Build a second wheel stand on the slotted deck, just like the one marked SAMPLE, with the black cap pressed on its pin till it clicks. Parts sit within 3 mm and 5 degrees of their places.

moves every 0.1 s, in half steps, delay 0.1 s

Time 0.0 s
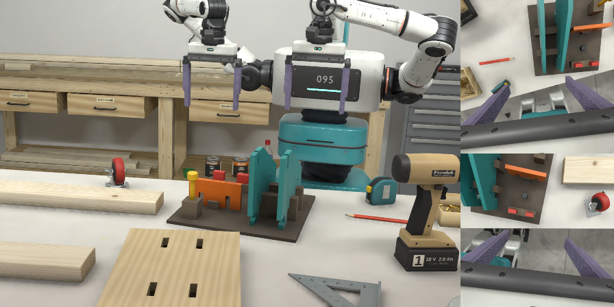C516 R488579638500600500403500524128e459513707 L556573609500600500403500524128e629523608

hold
B498500497
B491500490
B482500480
B474501469
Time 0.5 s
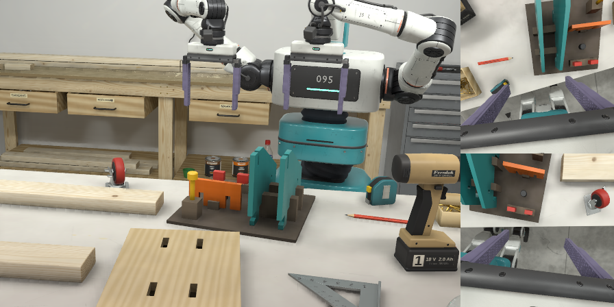C516 R487579642500600500403500526128e460513710 L555574612500600500403500526128e628523608

R500498504 L500498504 B466501460
L499500502 B459502451
R500500504 B452502444
B447503437
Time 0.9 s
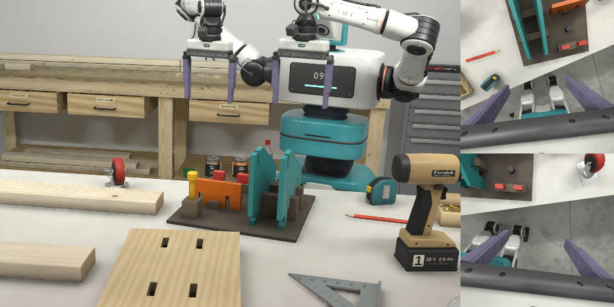C516 R485579670500600500408500539128e466513738 L548573632500600500408500538128e621523617

L501498503 B442504432
B439505427
B436505424
B435504422
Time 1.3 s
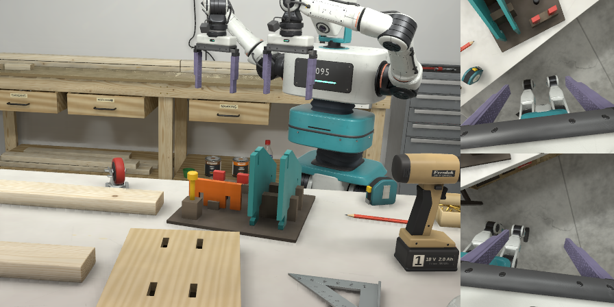C516 R490579716500600500418500557128e485514785 L543573665500600500418500557128e611523634

L500500500 B435504422
B435505423
B437505425
B440504429
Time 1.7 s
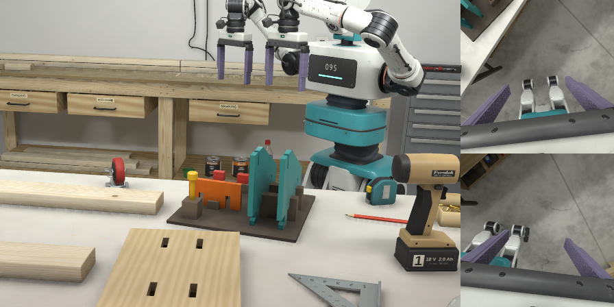C516 R507579765500600500434500575128e519514833 L546573702500600500434500575128e605523656

B445503434
B450503440
B456503447
B463502456
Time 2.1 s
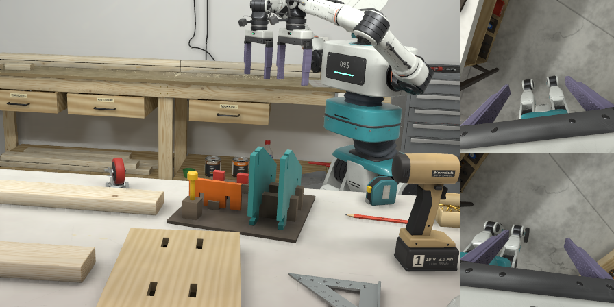C516 R530579800500600500451500587128e556514866 L555573732500600500450500587128e604523675

L499500497 B470501465
B478500474
R498500496 B486500484
L499502497 B495500493
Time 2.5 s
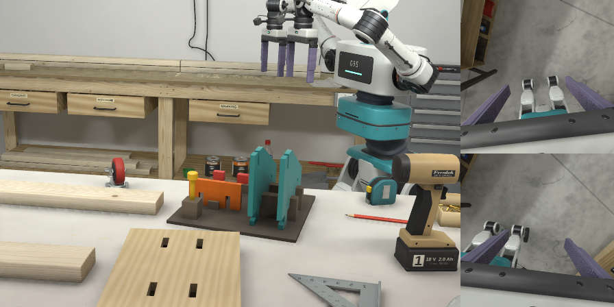C516 R544579816500600500459500591128e579514881 L562573745500600500459500591128e605523686

B503500499
B509500500
B515500500
B520499499
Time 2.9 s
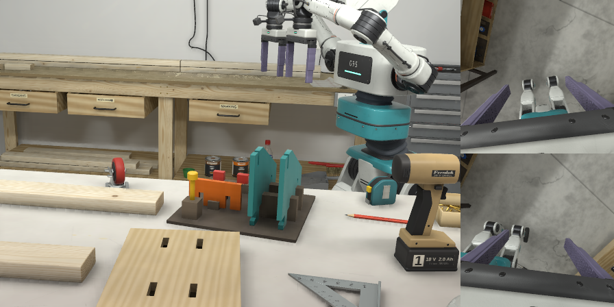C516 R542579816500600500460500592128e580513881 L560573745500600500460500592128e604523686

L498500499 B526499499
B531500499
B537500498
B542500498
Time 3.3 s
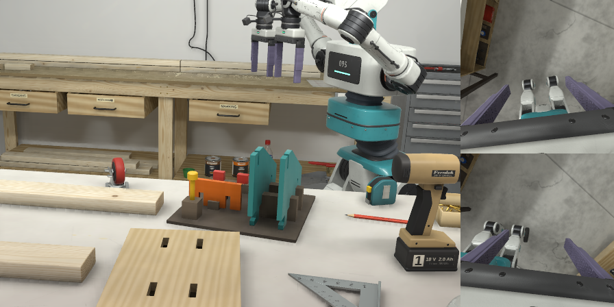C516 R531579811500600500460500592128e570513877 L549573740500600500460500592128e593523681

B546500498
B550500498
B555500498
B559500498
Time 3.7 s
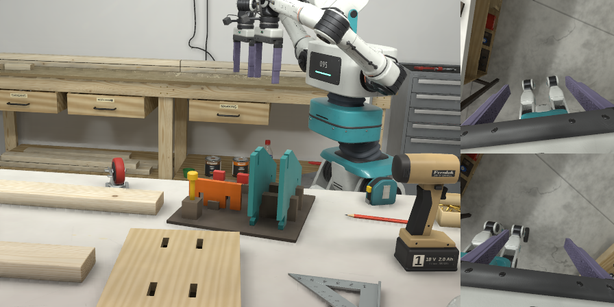C516 R511579804500600500461500592128e552513869 L529573732500600500461500592128e574523674

B562500498
B565500497
B567500497
B569500497
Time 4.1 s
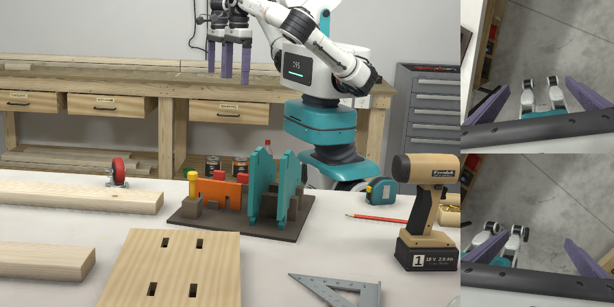C516 R485579793500600500462500592128e527513859 L503573722500600500462500592128e548523663

B570500498
B571500498
B571500497
B572499497
